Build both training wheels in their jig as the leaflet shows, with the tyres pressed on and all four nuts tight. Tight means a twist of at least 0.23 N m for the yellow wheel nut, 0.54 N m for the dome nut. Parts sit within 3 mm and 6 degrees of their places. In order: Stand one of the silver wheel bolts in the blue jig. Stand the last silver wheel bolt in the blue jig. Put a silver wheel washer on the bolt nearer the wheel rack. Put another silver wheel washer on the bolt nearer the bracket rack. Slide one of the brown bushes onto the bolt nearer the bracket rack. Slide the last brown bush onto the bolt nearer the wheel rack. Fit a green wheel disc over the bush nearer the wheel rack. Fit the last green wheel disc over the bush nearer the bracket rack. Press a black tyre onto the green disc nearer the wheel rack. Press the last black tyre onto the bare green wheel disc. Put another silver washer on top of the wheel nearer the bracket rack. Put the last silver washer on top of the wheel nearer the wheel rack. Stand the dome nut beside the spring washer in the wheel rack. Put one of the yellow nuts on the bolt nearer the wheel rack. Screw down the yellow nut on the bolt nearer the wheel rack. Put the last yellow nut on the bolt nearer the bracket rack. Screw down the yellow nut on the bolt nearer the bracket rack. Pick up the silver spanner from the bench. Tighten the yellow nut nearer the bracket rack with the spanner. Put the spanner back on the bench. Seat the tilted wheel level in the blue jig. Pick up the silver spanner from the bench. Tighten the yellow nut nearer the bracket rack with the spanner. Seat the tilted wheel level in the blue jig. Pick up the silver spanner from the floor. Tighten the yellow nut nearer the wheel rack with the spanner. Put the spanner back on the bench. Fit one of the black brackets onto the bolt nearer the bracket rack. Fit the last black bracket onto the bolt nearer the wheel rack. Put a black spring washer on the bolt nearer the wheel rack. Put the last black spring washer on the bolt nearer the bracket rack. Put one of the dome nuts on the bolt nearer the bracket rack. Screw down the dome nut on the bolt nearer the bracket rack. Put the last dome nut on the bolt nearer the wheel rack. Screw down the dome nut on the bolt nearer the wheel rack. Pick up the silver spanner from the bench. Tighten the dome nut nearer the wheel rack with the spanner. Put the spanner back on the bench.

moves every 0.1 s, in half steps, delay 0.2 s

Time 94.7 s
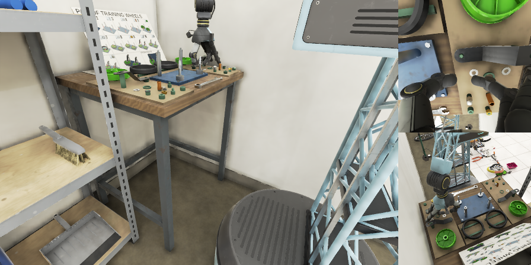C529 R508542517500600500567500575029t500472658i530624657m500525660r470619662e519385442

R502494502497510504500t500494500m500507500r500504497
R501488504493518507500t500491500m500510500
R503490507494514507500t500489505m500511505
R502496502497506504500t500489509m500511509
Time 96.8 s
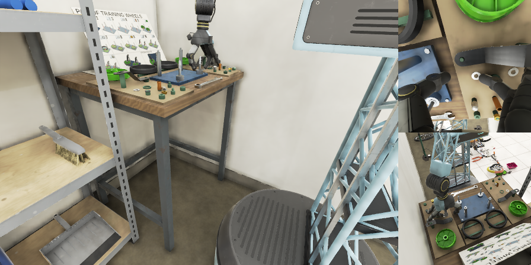C529 R505545516497600497573504568061t500457667i530625656m500542669r470624658e519387444

R490502490
R490502490
R490502490m500498500
R489504492
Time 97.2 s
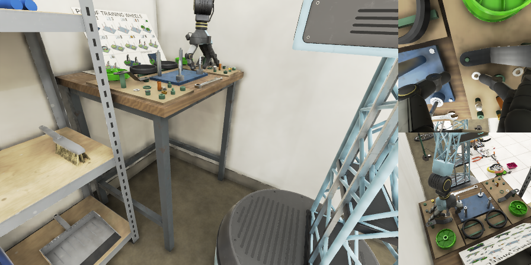C529 R504545514497600497573504568061t500457667i530625656m500542669r470624658e518387443

R493504494
R496502497m500498501
hold
hold
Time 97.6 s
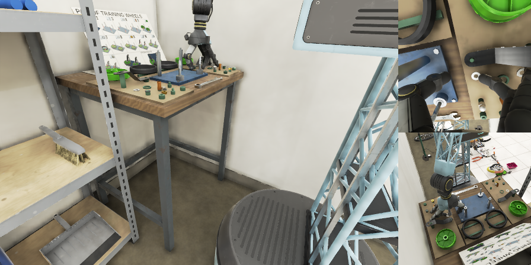C529 R502545513497600497573505568060t500458666i530625656m500541669r470624658e518387442

R502494500
R505486505t500502498m500497498
R514486511500496498500t500505492m500495492
R521492517503490496500t500508492m500493491
R523500517505486495500t500510493m500491493
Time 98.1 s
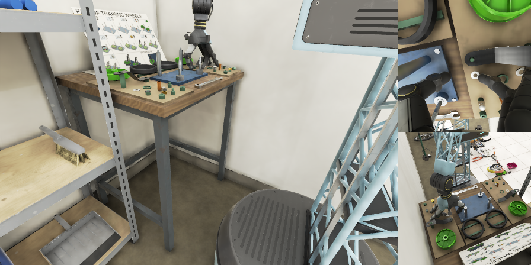C529 R503543514497600497573505568057t500458666i530625656m500538669r470624658e518386442

R521500517505486495500m500490497
R514500511t500505499m500494499
Rt500503501m500495500
R500506500t500503501m500496500
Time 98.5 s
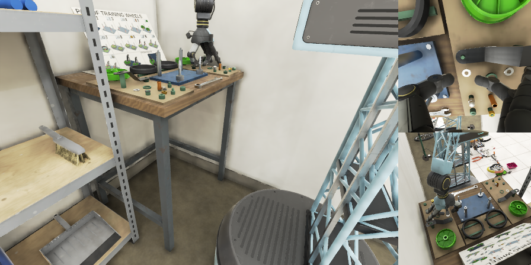C529 R508543517500600500566500575036t500469657i530625656m500528660r470624658e519386443

R500510498t500505501
R500514500t500504500i500498502m500499499r500500499
R500514500t500504499i500494505m500497498r500497503
Rt500501500i500499500m500499500r500501498
